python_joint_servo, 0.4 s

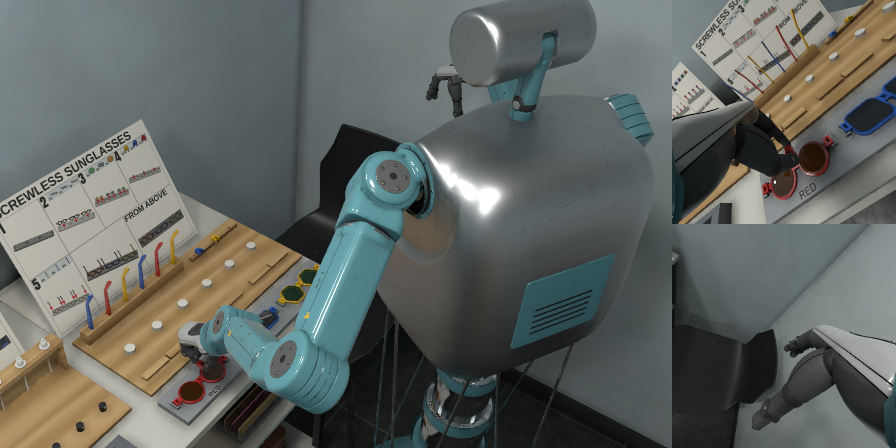R joints 34 10 -12 119 9 -111 16, 485 -201 309, 0 0 -100, 100 0 0, 96, tips 15 -12 123, 21 106 124, 4 106 125. L joints -57 41 22 115 12 -32 55, 202 497 55, 3 -2 -100, -87 -49 -2, 5, tips 15 -33 124, 16 -61 125, 7 -45 63. Torso joints 426. Base. Camera -757 772 1264, 66 -38 -65, -45 -89 7
right.servo_j([0.602, 0.171, -0.202, 2.079, 0.159, -1.946, 0.279])
right.gripper.move(0.096)
right.move_thumb(0.015, -0.012, 0.123)
right.move_index(0.021, 0.106, 0.124)
right.move_middle(0.004, 0.106, 0.125)
left.servo_j([-0.999, 0.710, 0.387, 2.006, 0.203, -0.565, 0.957])
left.gripper.move(0.005)
left.move_thumb(0.015, -0.033, 0.124)
left.move_index(0.016, -0.061, 0.125)
left.move_middle(0.007, -0.045, 0.063)
torso.move(0.426)
base.move(0.000, 0.000, 0.000)

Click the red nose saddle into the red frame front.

left.servo_j([-1.020, 0.688, 0.388, 1.960, 0.190, -0.500, 0.942])
left.gripper.move(0.000)
left.move_thumb(0.016, -0.042, 0.122)
left.move_index(0.017, -0.053, 0.122)
